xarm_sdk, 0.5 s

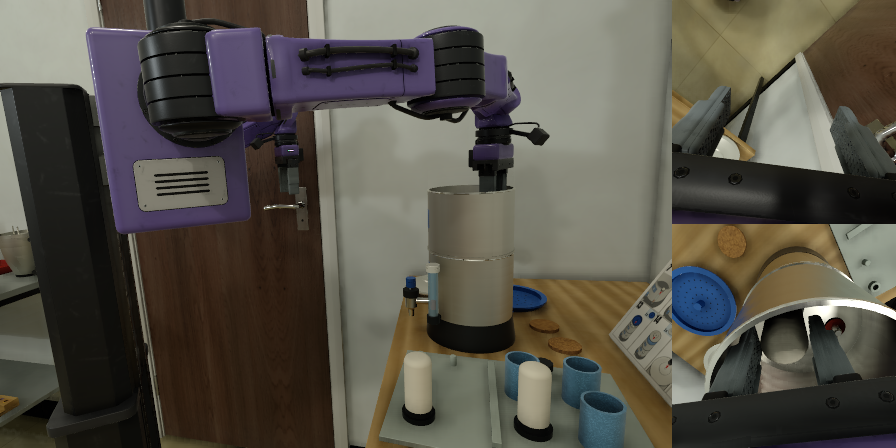R 628 -89 282, 0 0 -100, -89 -45 0, 45. L 325 385 313, 0 0 -100, 0 100 0, 94. Base. Camera 47 -699 398, 35 92 -17, 93 -37 -6
right.set_servo_cartesian([627.7, -89.5, 282.4, -180.0, 0.0, -63.0])
right.set_gripper_position(410)
left.set_servo_cartesian([325.2, 385.3, 312.9, -179.9, -0.1, 179.9])
left.set_gripper_position(850)
base.move(0.0, 0.0, 0.0)

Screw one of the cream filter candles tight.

right.set_servo_cartesian([627.1, -89.7, 292.2, -180.0, 0.0, -24.9])
left.set_servo_cartesian([325.5, 385.4, 312.5, -179.9, -0.2, 179.9])
